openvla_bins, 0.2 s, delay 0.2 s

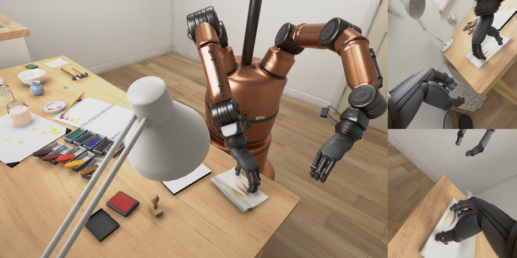R 158 154 791, -2 82 57, 55 49 -68, 62, tips 13 4 105, 18 76 106, 3 81 106, -10 77 102. L 334 115 699, -12 85 52, 73 -28 63, 26, tips 13 -20 105, 17 -59 106, 3 -59 105, -10 -59 102. Camera 594, 3 -81 -58

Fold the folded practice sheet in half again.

128 126 126 128 128 128 218 128 124 128 128 132 128 128 129 128 128 133 128 128 128 128 128 128 128 83 128 128 128 128 128 128 128 128 128 128 128 128
